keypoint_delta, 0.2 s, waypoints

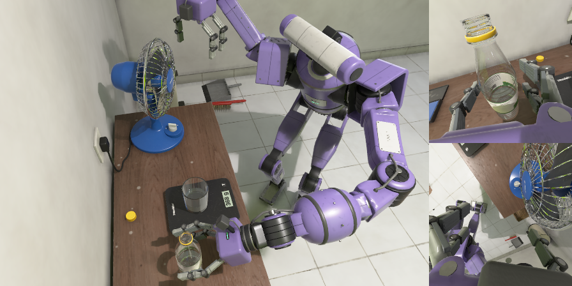R -52 501 866, 0 100 0, -84 0 54, 128. L -78 760 304, -91 40 -8, -9 0 100, 90. Camera 1662, 0 74 67, 100 0 0

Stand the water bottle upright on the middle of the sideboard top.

R500500500504500498496500502 L501500500
